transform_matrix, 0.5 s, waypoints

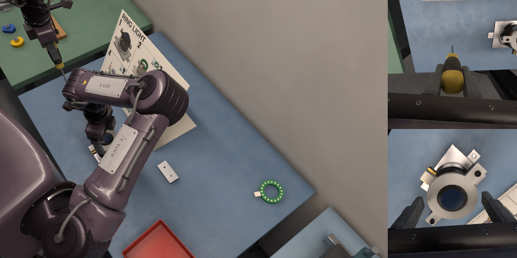R 336 75 991, 0 0 -100, 85 53 0, 94. L 384 309 1181, 0 0 -100, -35 -94 0, 28. Base. Camera 73 -474 1937, 43 32 -85, 64 -77 4
right matrix: -0.525 0.851 0.000 0.336 0.851 0.525 -0.001 0.075 -0.001 0.000 -1.000 0.991; gripper: 0.094
left matrix: 0.935 -0.354 0.000 0.384 -0.354 -0.935 -0.002 0.309 0.001 0.002 -1.000 1.181; gripper: 0.028
base: 0.000 0.000 0.000

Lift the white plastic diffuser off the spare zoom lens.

right matrix: -0.525 0.851 0.001 0.336 0.851 0.525 0.000 0.076 -0.001 0.001 -1.000 0.986; gripper: 0.089
left matrix: 0.935 -0.354 0.000 0.384 -0.354 -0.935 -0.003 0.310 0.001 0.002 -1.000 1.181; gripper: 0.000
